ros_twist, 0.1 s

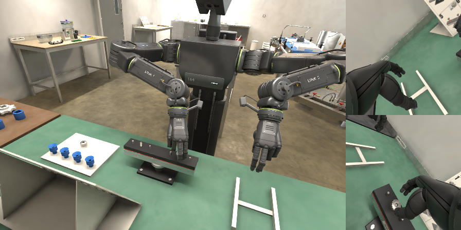R 544 32 126, 0 0 -100, 92 40 0, 38, tips 10 16 104, 20 65 105, 6 66 105, -8 34 55, -18 33 50. L 533 253 169, 0 0 -100, -100 -4 0, 66, tips 12 0 105, 20 -78 106, 5 -79 105, -8 -34 55, -18 -33 50. Base. Camera 1001 158 537, -82 -29 -50, -36 93 5

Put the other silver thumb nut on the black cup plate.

right_twist: {linear: {x: -0.003, y: 0.000, z: -0.059}, angular: {x: -0.01, y: 0.00, z: 0.36}}
right_gripper: {position: 0.040}
right_thumb: {thumb_x: 0.000, thumb_y: 0.000, thumb_z: 0.000}
right_index: {index_x: 0.000, index_y: 0.000, index_z: 0.000}
right_middle: {middle_x: 0.000, middle_y: 0.000, middle_z: 0.000}
right_ring: {ring_x: 0.000, ring_y: 0.000, ring_z: 0.000}
right_little: {little_x: 0.000, little_y: 0.000, little_z: 0.000}
left_twist: {linear: {x: 0.000, y: 0.000, z: 0.000}, angular: {x: 0.00, y: 0.00, z: 0.00}}
left_gripper: {position: 0.066}
left_thumb: {thumb_x: 0.000, thumb_y: 0.000, thumb_z: 0.000}
left_index: {index_x: 0.000, index_y: 0.000, index_z: 0.000}
left_middle: {middle_x: 0.000, middle_y: 0.000, middle_z: 0.000}
left_ring: {ring_x: 0.000, ring_y: 0.000, ring_z: 0.000}
left_little: {little_x: 0.000, little_y: 0.000, little_z: 0.000}
cmd_vel: {linear: {x: 0.000, y: 0.000}, angular: {z: 0.00}}
